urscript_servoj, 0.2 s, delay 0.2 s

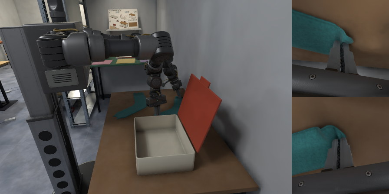R joints 90 -1 -126 91 -64 -3 79, 483 -90 15, 5 -17 -98, -98 -22 -1, 3. L joints 84 4 -126 49 -40 7 126, 718 117 17, 33 -13 -94, 34 94 -1, 4. Torso joints 745. Base. Camera 214 -906 546, 22 88 -43, 97 -25 -3
servoj([1.5701, -0.0098, -2.1926, 1.5806, -1.1184, -0.0490, 1.3758]) # right
rq_move(249) # right
servoj([1.4641, 0.0646, -2.2050, 0.8480, -0.6900, 0.1230, 2.2065]) # left
rq_move(246) # left
set_torso([0.745])
set_base([0.000, 0.000, 0.0000])

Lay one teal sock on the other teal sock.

servoj([1.5656, -0.0143, -2.1942, 1.5610, -1.1180, -0.0400, 1.3672]) # right
rq_move(246) # right
servoj([1.4605, 0.0523, -2.2084, 0.8360, -0.6978, 0.1246, 2.2077]) # left
rq_move(250) # left
set_base([0.000, 0.000, 0.0001])
